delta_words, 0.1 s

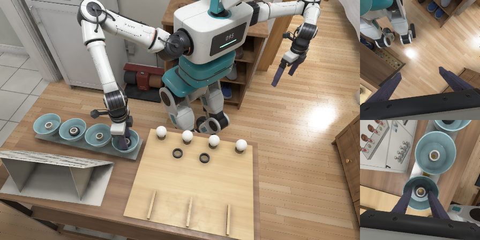R -208 851 530, 0 100 0, 2 0 100, 54. L 547 772 868, 0 100 0, 79 0 61, 128. Base. Camera 935, 3 79 61, 100 -3 0

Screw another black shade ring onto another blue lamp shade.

R right 28 up 29 near 1 ccw 4 L right 0 B500500500
